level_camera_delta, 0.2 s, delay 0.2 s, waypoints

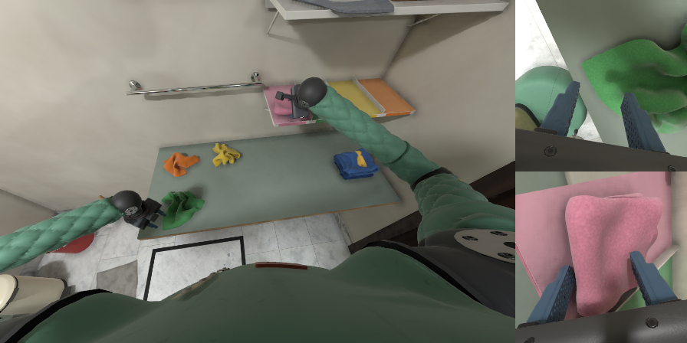R 147 445 651, -10 72 69, -11 -70 71, 61. L -441 754 265, 5 100 6, 39 -7 92, 46. Base. Head -9 54. Camera 1602, 0 82 58, 100 0 0

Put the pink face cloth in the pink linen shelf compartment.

R501500487501500500501 L500500500500499500500 B500500500 E500499
